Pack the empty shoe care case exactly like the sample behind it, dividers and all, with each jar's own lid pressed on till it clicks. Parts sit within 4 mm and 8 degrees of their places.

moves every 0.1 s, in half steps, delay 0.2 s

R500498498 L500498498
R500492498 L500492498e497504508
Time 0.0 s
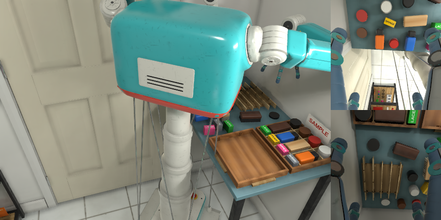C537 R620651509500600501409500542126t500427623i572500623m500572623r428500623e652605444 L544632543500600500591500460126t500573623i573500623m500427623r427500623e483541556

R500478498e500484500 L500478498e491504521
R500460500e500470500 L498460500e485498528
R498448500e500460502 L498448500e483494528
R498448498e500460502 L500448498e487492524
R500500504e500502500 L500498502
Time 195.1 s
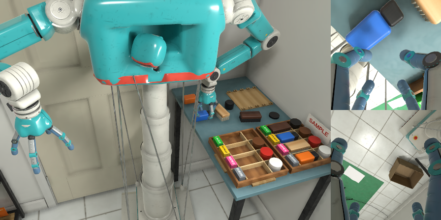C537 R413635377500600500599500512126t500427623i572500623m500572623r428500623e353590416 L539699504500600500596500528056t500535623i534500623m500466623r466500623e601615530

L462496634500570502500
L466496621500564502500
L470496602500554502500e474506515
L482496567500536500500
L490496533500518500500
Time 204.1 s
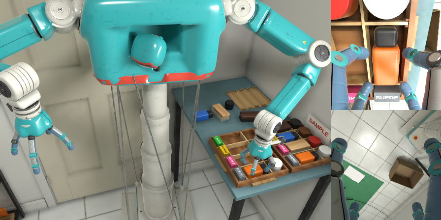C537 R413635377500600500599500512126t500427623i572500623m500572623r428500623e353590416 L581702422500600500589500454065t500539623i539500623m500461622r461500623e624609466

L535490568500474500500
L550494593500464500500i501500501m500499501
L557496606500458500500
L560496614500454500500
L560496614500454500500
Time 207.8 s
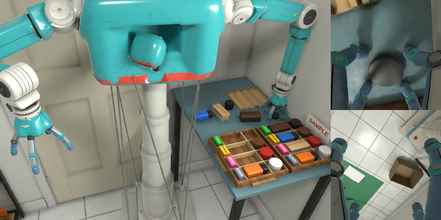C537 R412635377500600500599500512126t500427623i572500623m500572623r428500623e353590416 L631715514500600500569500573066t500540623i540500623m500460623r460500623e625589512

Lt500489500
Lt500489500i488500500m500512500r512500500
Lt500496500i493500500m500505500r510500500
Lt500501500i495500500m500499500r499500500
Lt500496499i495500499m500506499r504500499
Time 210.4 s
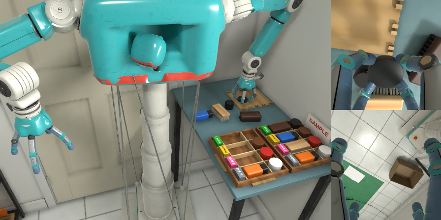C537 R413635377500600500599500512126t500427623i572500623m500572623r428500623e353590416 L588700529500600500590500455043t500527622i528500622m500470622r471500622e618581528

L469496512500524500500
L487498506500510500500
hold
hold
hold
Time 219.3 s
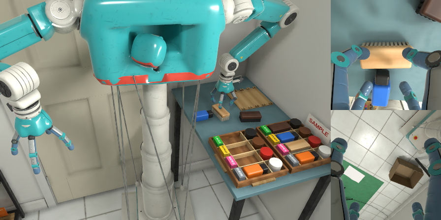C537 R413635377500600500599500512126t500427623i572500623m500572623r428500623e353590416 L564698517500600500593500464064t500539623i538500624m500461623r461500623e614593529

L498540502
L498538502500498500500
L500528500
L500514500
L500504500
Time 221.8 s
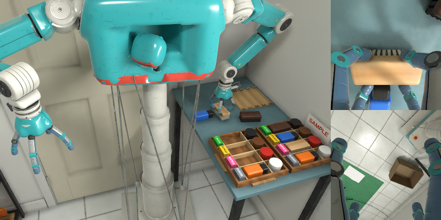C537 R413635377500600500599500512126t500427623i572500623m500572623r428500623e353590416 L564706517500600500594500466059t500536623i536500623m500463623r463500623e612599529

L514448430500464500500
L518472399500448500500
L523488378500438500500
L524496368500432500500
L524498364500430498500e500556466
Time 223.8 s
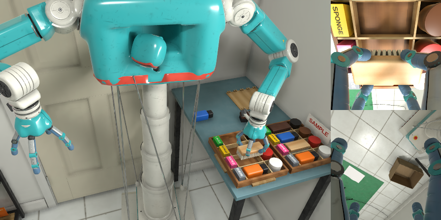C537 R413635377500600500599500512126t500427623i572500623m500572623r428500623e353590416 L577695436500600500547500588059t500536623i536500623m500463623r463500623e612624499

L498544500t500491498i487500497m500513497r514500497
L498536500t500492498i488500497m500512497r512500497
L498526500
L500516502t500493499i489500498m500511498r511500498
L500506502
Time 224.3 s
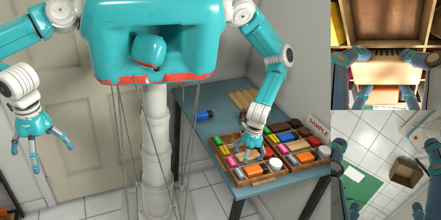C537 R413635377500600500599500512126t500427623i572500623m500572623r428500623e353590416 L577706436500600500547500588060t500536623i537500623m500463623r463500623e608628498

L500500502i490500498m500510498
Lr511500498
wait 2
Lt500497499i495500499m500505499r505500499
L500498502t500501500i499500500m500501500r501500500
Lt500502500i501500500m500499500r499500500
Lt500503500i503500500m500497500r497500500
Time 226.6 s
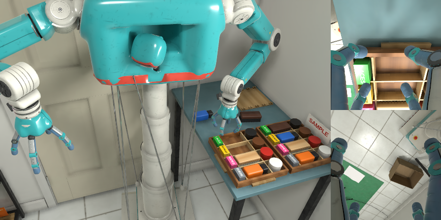C537 R413635377500600500599500512126t500427623i572500623m500572623r428500623e353590416 L556698477500600500547500588071t500542623i542500623m500458623r458500623e600617529

L440496616
L446496603e468458548
L454496586e494476519
L471496556e508490501
L486496530e508498497
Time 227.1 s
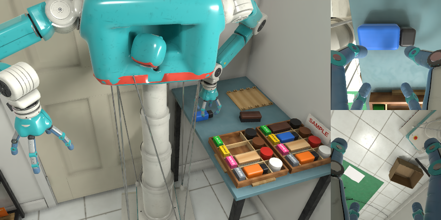C537 R413635377500600500599500512126t500427623i572500623m500572623r428500623e353590416 L542698504500600500547500589071t500542623i542500623m500458623r458500623e591607543

hold
hold
L500498500
hold
L500500500t500504500i504500500m500496500r496500500
L498516500
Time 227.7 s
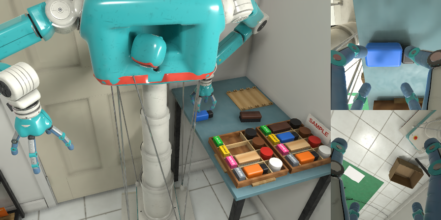C537 R413635377500600500599500512126t500427623i572500623m500572623r428500623e353590416 L539698510500600500547500588071t500542623i542500623m500458623r458500623e592606543

L496532498
L496540498
L496540500500498500500
L498530500
L500516500
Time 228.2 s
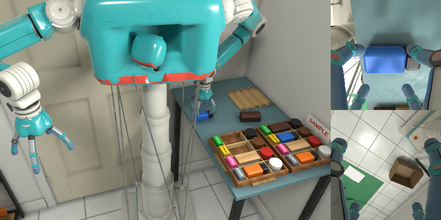C537 R413635377500600500599500512126t500427623i572500623m500572623r428500623e353590416 L539705510500600500546500589079t500546623i546500623m500454623r454500623e589611542

L500506502
L500500500
hold
hold
Lt500496500i495500500m500504500r504500500
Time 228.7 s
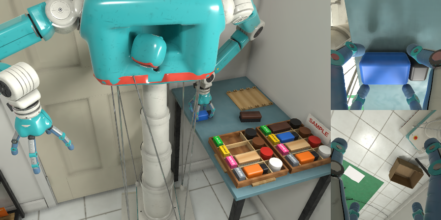C537 R413635377500600500599500512126t500427623i572500623m500572623r428500623e353590416 L538709510500600500546500589079t500546623i546500623m500454623r454500623e588612541

Lt500488500i488500500m500512500r512500500
Lt500488500i488500500r512500500
Lt500488500i488500500m500512500r512500500
Lt500498500i497500500m500503500r504500500
Lt500492498i488500497m500513497r513500497
Lt500485495i478500493m500522493r523500493
Lt500483494i475500491m500525491r525500491
Li477500492m500523492
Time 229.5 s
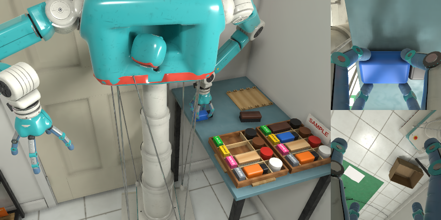C537 R413635377500600500599500512126t500427623i572500623m500572623r428500623e353590416 L538709510500600500546500589057t500535623i535500622m500464623r464500623e588612541

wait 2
L500486500r523500492
L500470500
L502446498
L507428489
L520430465
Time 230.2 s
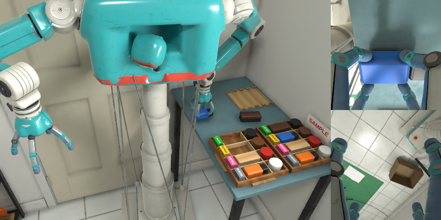C537 R413635377500600500599500512126t500427623i572500623m500572623r428500623e353590416 L539703510500600500546500589057t500535623i535500622m500465622r465500623e589609542

L535446439e543496475
L549470409
L561488390
L564496381
L566498379498502500500
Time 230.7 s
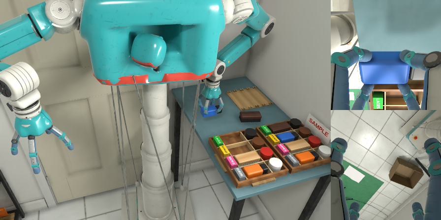C537 R413635377500600500599500512126t500427623i572500623m500572623r428500623e353590416 L549692491500600500546500589057t500535622i535500622m500465622r465500623e600610534

L566498379
L566500381
L559502392
L549504409
L533506442
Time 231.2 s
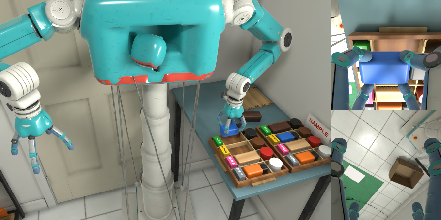C537 R413635377500600500599500512126t500427623i572500623m500572623r428500623e353590416 L566692459499600500547501588056t500534622i535500622m500465622r465500623e612617512

L517504472
L505502491
L500498498
hold
hold
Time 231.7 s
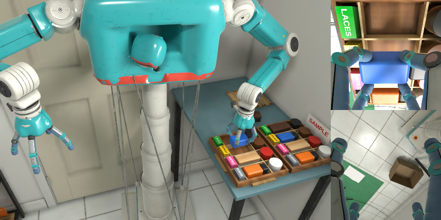C537 R413635377500600500599500512126t500427623i572500623m500572623r428500623e353590416 L570694450499600500547501588056t500534622i535500622m500465622r465500623e614619505

L500514502
L500532502
L500542502
L498542502
L498536502
L500526500
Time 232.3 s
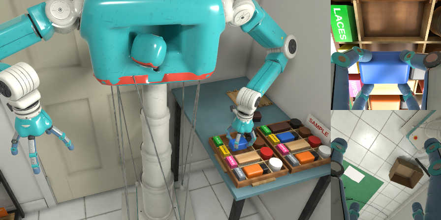C537 R413635377500600500599500512126t500427623i572500623m500572623r428500623e353590416 L570701450499600500547501588056t500534622i535500622m500465622r465500623e611622505

L500514500
L500506502
hold
L500500502
hold
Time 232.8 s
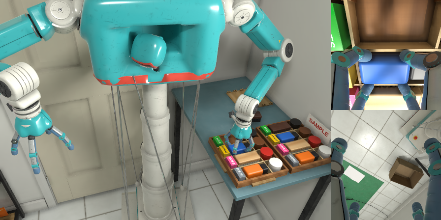C537 R413635377500600500599500512126t500427623i572500623m500572623r428500623e353590416 L570707450499600500547501588056t500534622i535500622m500465622r465500623e610624505

hold
hold
Lt500493498i488500497m500512497r512500497
L500498502t500499500i499500500m500501500r501500500
Lt500501500i501500500m500499500r499500500
Lt500503500i503500500m500498500r498500500
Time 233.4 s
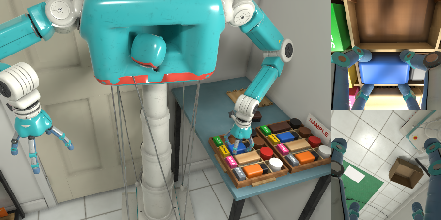C537 R413635377500600500599500512126t500427623i572500623m500572623r428500623e353590416 L570707450499600500547500588057t500535622i535500622m500464622r464500623e610624505

L500496502t500503500i503500500m500497500r497500500
L500492502
L500480500t500502500i503500500
L502468500
L505468505
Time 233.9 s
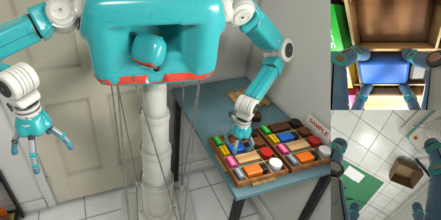C537 R413635377500600500599500512126t500427623i572500623m500572623r428500623e353590416 L570706451499600500547501588064t500538622i538500622m500461623r461500623e610623505

L508474517500502500500r499500500
L519476542500506500500m500499500
L533476569500510500500t500501501i501500501
L546484593500512500500
L551492609500514500500
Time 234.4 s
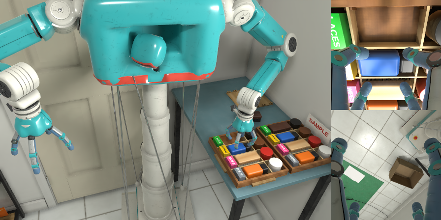C537 R413635377500600500599500512126t500427623i572500623m500572623r428500623e353590416 L573699457499600500549501587066t500539622i539500622m500460623r460500623e615613511

L554496614500516500500
L556496616500518500500
L556496616502518500500
L554496612502516500500
L548498599500514500500
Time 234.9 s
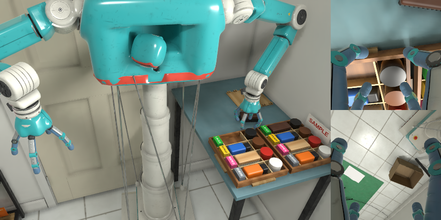C537 R413635377500600500599500512126t500427623i572500623m500572623r428500623e353590416 L588698486500600500561500579067t500540623i540500623m500460623r460500623e621587521

L538498582500510500500
L527496553500506500500
L513496527500504500500
L505498509
L500498504
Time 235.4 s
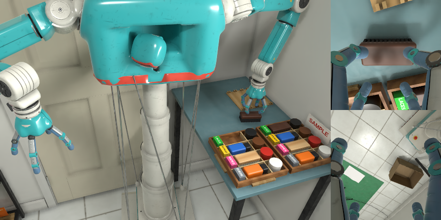C537 R413635377500600500599500512126t500427623i572500623m500572623r428500623e353590416 L599698507500600500568500573067t500540623i540500623m500460623r460500623e620577525

hold
hold
L498514500500498500500t500504500i504500500m500496500r496500500
L498530500500496500500t500507500i507500500m500493500r492500500
L498538500t500507500r493500500
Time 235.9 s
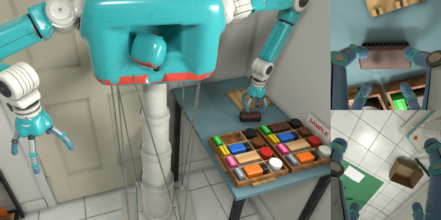C537 R413635377500600500599500512126t500427623i572500623m500572623r428500623e353590416 L599699508500600500569500573067t500540623i541500623m500460623r460500623e620578525

L500536502
L500526500
L500514500
L500504500
hold
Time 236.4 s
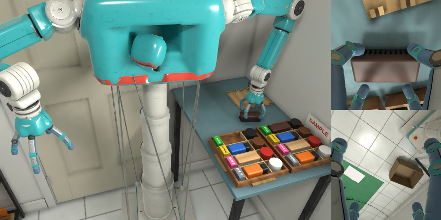C537 R413635377500600500599500512126t500427623i572500623m500572623r428500623e353590416 L599708508500600500568500574081t500548623i547500623m500453623r453500623e618587526

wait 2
Lt500496500i496500500m500505500r505500500
Lt500488500i488500500m500512500r512500500
Lt500488500m500512500r512500500
Lt500488500i488500500m500512500r512500500
Lt500498499i496500499m500504499r504500499
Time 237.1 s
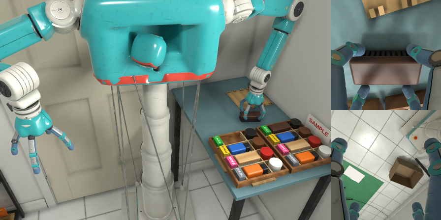C537 R413635377500600500599500512126t500427623i572500623m500572623r428500623e353590416 L599708508500600500568500574069t500541623i541500623m500459623r459500623e618587526

Lt500492498i487500497m500513497r514500497
Lt500485495i477500493m500523493r523500493
Lt500483495i475500492m500525492r525500492
hold
Lm500523493
Lr523500493
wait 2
L500486500
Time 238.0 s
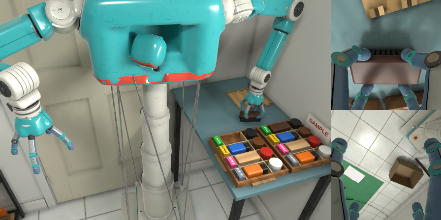C537 R413635377500600500599500512126t500427623i572500623m500572623r428500623e353590416 L599708508500600500568500574060t500537623i537500623m500464623r463500623e618587526

L500472500
L498448496500498500500
L493430489e522440479
L478432468500494500500e528452462
L461448442500490500500e532482446
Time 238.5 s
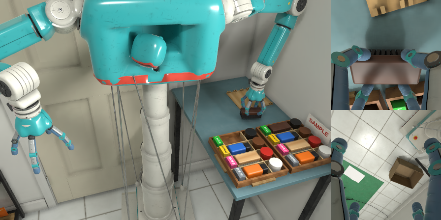C537 R413635377500600500599500512126t500427623i572500623m500572623r428500623e353590416 L598699507500600500567500574060t500537623i537500623m500464623r463500623e621578524

L441470416500486500500e523522457
L431488400500484500500
L424496392500482500500
L422498393500482500500e473614497
L430500402500484500500
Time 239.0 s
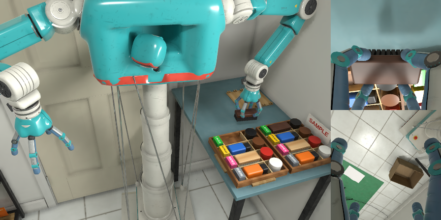C537 R413635377500600500599500512126t500427623i572500623m500572623r428500623e353590416 L582692485500600501557500582059t500537623i537500623m500464623r464500623e624587516

L444504418500488500500
L463506446498492500500
L481504474
L493500493500498500500
hold
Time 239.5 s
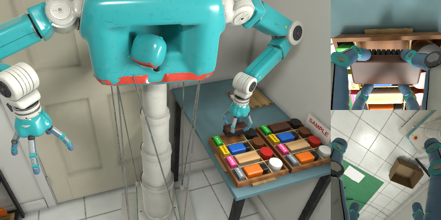C537 R413635377500600500599500512126t500427623i572500623m500572623r428500623e353590416 L569693466500600500549500587059t500536623i537500623m500464623r464500623e617609513

hold
L500516500500498500500t500486497i479500494m500521494r521500494
L500534500500496500500t500488497i482500495m500518495r518500495
L500544500t500490498i484500496m500515496r515500496
L500546500500498500500t500491498i486501497m500514497r514501497
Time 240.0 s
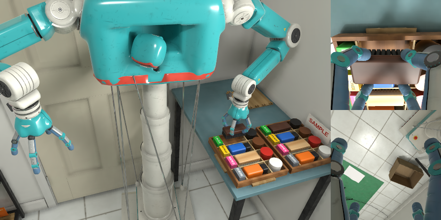C537 R413635377500600500599500512126t500427623i572500623m500572623r428500623e353590416 L569697466500600501547500588060t500537623i537500623m500464623r464500623e615612513

L500538500t500492498i487501497m500513497r512501497
L500526500t500493498i488501497m500512497
L500514500i489501497m500511497r511501497
L500508500m500511498r511501498
Lt500493499i489501498m500510498r510501498
